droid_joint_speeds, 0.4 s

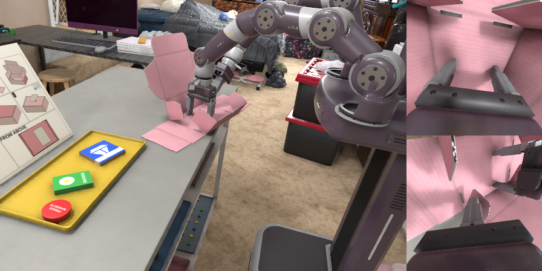R joints 11 27 56 63 61 41 -42, 530 -152 859, 27 53 -80, 23 78 59, 0. L joints -23 58 20 54 0 47 -85, 541 -15 815, 0 0 -100, 95 -30 0, 80. Torso joints 691. Base. Camera 287 979 1283, 20 -86 -47, -96 -27 10

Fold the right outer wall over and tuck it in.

[0.35, 0.14, -0.02, -0.14, 0.03, 0.36, -0.24, 1.00, 0.00, 0.00, 0.00, 0.00, 0.00, 0.00, 0.00, 0.15, 0.000, 0.000, 0.000, 0.000]
